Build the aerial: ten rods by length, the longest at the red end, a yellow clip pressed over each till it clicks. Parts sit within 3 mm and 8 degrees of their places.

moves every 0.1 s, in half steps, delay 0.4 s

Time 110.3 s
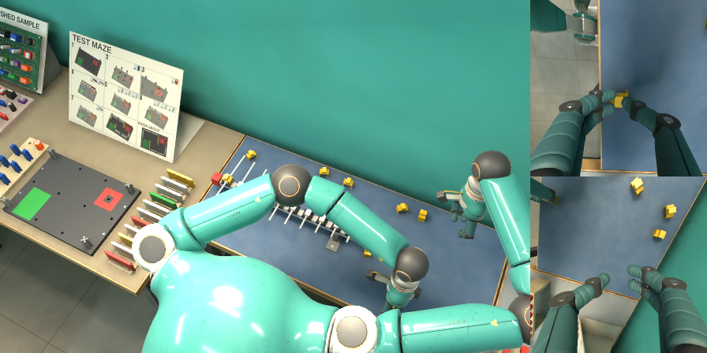C555 R603772401500600500508500600024t500479646i512520647m488520647e610730329 L563805364500600500545500589006t500513645i512489646m488489647e502727403

L404466574501538502500
L402470575501544502500
L403472577499550503500
L404474579499552503500
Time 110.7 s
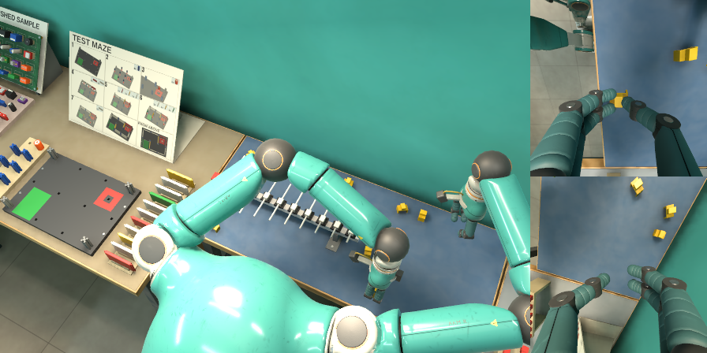C555 R603772401500600500508500600024t500479646i512520647m488520647e610730329 L551797374501600500551499586006t500513645i512489646m488489647e492717415

L404474579501552502500
L404476579501552502500e388502559
L405478580502554504500
L405480580502554504500
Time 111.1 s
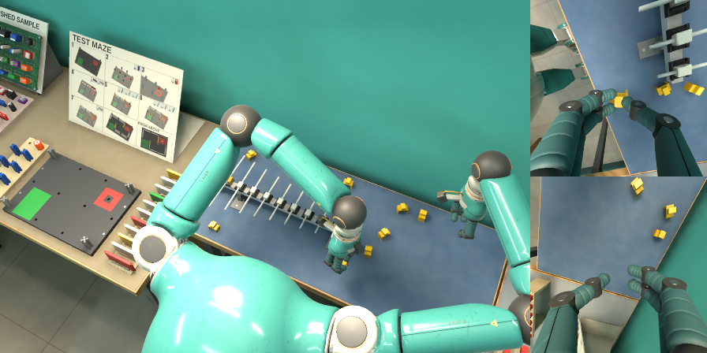C555 R603772401500600500508500600024t500479646i512520647m488520647e610730329 L531790389501600500575499566006t500513645i512489646m488489647e473712434

L405482582501552502500
L406482584501552502500e370526523
L409484585501552502500e371526510
L410488587501552502500e375530500
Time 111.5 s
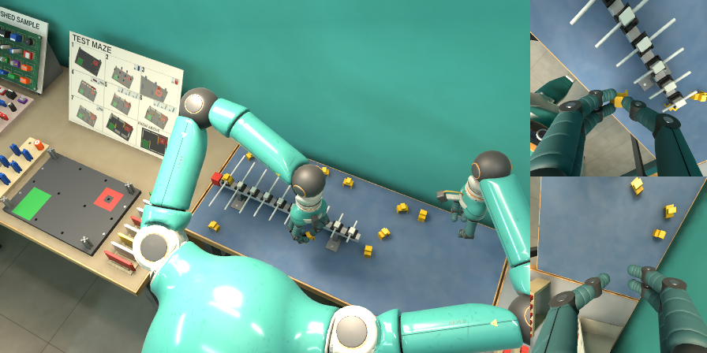C555 R603772401500600500508500600024t500479646i512520647m488520647e610730329 L510784406501600500595499532006t500513645i512489646m488489647e448713448

L411494590501548502500e381532490
L416498591501542502500e393532482
L429504580501534502500e417530481
L446510566501526502500e442522482
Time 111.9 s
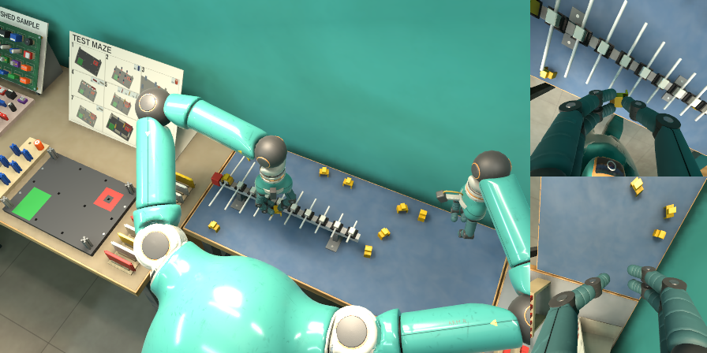C555 R603772401500600500508500600024t500479646i512520647m488520647e610730329 L489781424501600500600499494006t500513645i512489646m488489647e420719453

L466516546501516502500e466514489
L482520528501508502500
L494514511
hold
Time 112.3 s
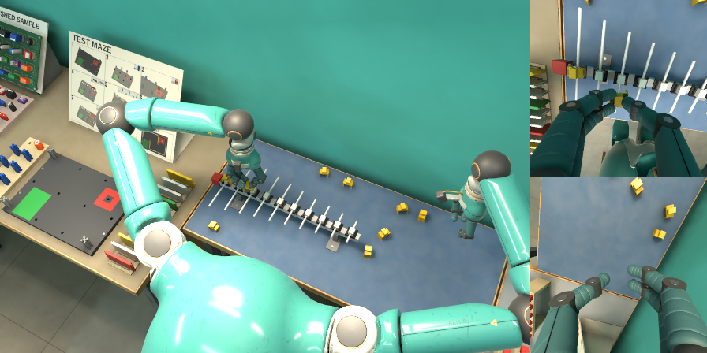C555 R603772401500600500508500600024t500479646i512520647m488520647e610730329 L472780442501600500593499464006t500513645i512489646m488489647e397726450

L500500500
hold
L500502500500502500500
L503508501500506500500
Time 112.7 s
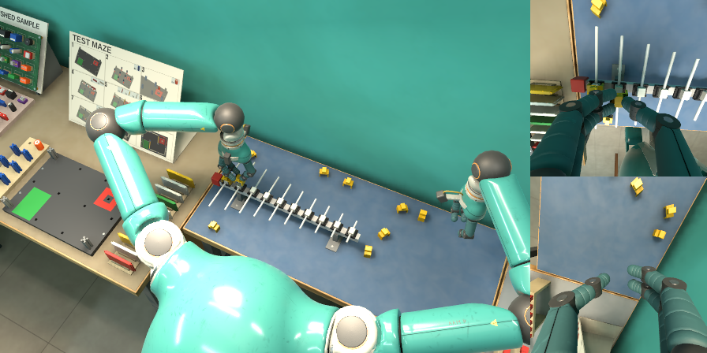C555 R603772401500600500508500600024t500479646i512520647m488520647e610730329 L467784449500600500590500456006t500513645i512489646m488489647e392729448

L503516501500510500500
L501520502
L500518500
L500516500
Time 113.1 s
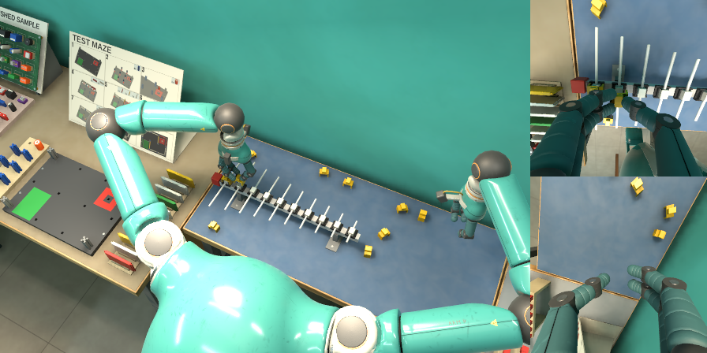C555 R603772401500600500508500600024t500479646i512520647m488520647e610730329 L467784449500600500589500455006t500513645i512489646m488489647e392729448

L500514500
L500516500
L500520500
L501524502
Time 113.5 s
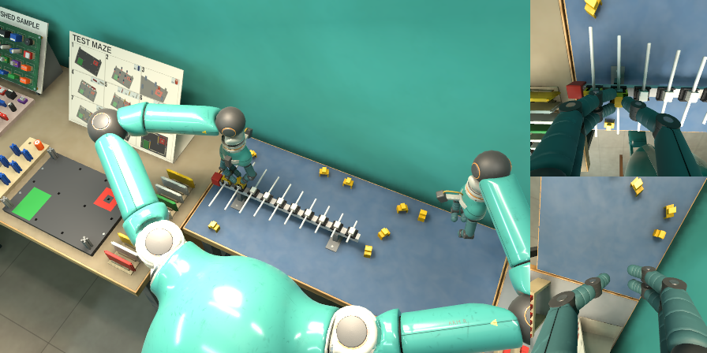C555 R603772401500600500508500600024t500479646i512520647m488520647e610730329 L467788450500600500588500452006t500513645i512489646m488489647e392730449

L503528501
R502502504 L503528501
hold
L501518502497502499500
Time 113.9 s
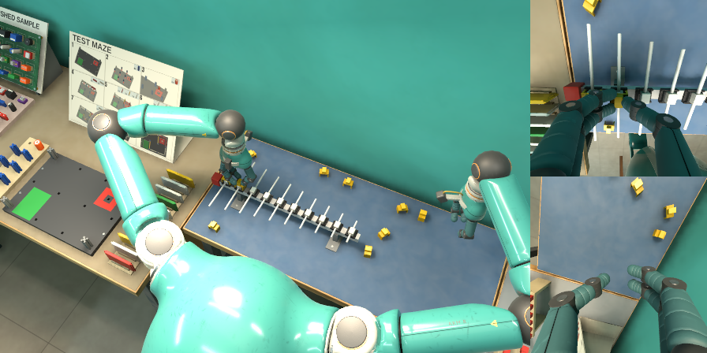C555 R603772401500600500508500600024t500479646i512520647m488520647e610730329 L467790450500600500588500452006t500513645i512489646m488489646e392731449

L501508502
L503498501
L503492501
L501492502
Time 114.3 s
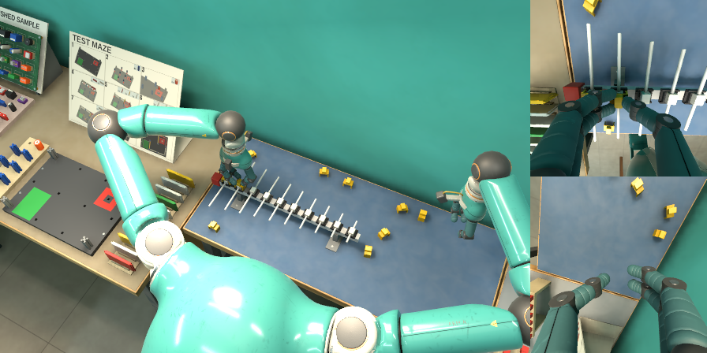C555 R603772401500600500508500600024t500479646i512520647m488520647e610730329 L467790449500600501588501452006t500512645i512489645m488489645e392731449

hold
hold
L503496501t500492497i500507498m500507498
L503498501t500497499i500502499m500502499
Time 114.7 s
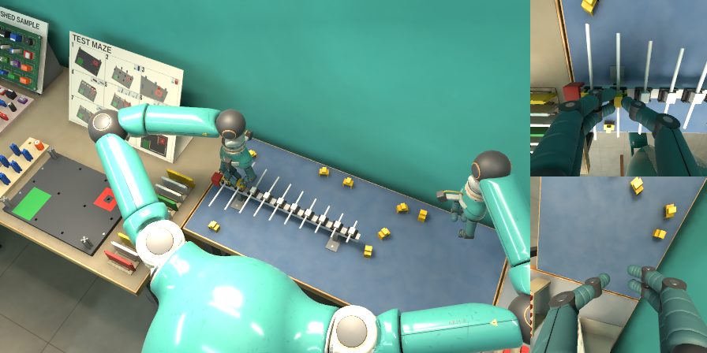C555 R604772401500600500508500600024t500479646i512520647m488520647e610730329 L467789449500600500587500451007t500512645i512489646m488488647e392731449

Lt500501500i500499500m500499500
L500494500t500503500i500498500m500498500
L500478500t500504500i500497500m500497500
L501462502500498500500t500500499i500500499m500501500
L505464515500496500500t500505500i500494500m500495500e507482497
L510474533500492500500t500505500e514488502
